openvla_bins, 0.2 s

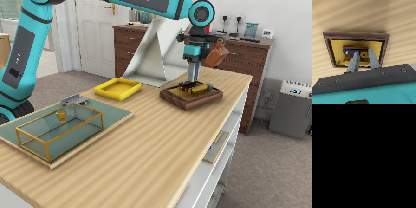R 141 -100 844, -5 91 42, 60 -31 74, 27. Camera 334, 5 -90 -42

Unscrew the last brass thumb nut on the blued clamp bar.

128 128 128 124 204 163 62
